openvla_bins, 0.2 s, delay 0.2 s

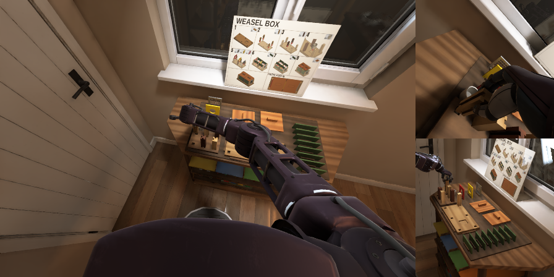R -64 -82 750, 0 52 85, 23 -83 51, 19, tips 13 24 105, 20 55 106, 5 55 106, -8 34 52, -18 33 47. Base. Head 3 58. Camera 721, 0 -52 -85

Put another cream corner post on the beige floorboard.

142 115 101 128 128 128 13 128 128 128 128 128 128 128 128 128 128 128 128 128 128 127 128 128 128 128 128
